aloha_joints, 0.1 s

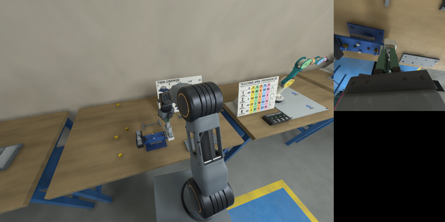R joints -9 27 105 0 48 -19, 502 73 172, 0 0 -100, 47 -88 0, 8. Torso joints 584. Base. Head -10 46. Camera 19 153 763, 68 -12 -72, -17 -98 0
[-0.161, 0.473, 1.839, 0.005, 0.829, -0.329, 0.09, 0.584, 0.000, 0.000, 0.000, -0.175, 0.803]

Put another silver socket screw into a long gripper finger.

[-0.160, 0.476, 1.841, 0.010, 0.823, -0.334, 0.00, 0.585, 0.000, 0.000, 0.000, -0.172, 0.804]
